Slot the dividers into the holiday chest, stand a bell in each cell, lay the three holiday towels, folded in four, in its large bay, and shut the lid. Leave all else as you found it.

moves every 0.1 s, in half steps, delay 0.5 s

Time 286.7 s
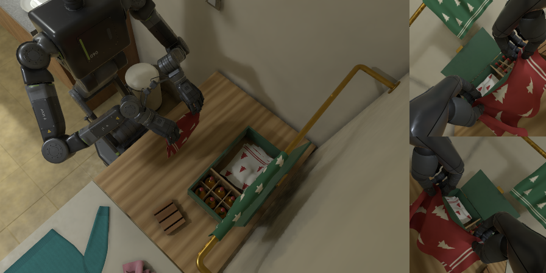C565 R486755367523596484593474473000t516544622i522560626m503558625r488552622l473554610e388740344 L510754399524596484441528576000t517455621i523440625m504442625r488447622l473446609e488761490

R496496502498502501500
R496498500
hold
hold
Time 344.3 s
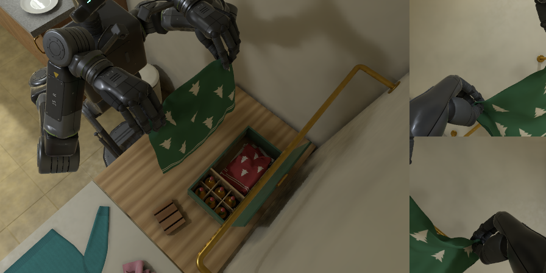C565 R482626320547578459566438457000t514543622i523552626m504551625r488543619l473549609e413666321 L520625363548577458450563560000t517453621i522442627m503450624r488452619l473451610e520660441

hold
hold
hold
hold
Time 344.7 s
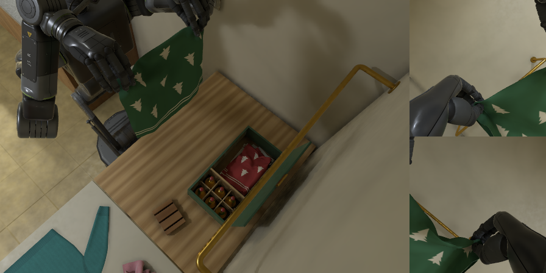C565 R465624341547577458565437457000t514543622i523552626m504551625r488543619l473549609e400667338 L504623384548576457451564559000t517453621i522442627m503450624r488452619l473451610e507661457

hold
hold
hold
hold
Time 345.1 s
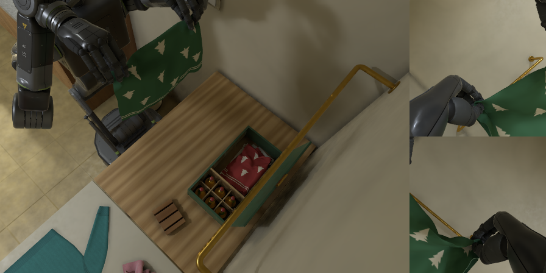C565 R465625342547578458565438457000t514543622i523552626m504551625r488543619l473549609e399667340 L504624385548577458451563560000t517453621i522442627m503450624r488452619l473451610e506661459

hold
hold
hold
hold
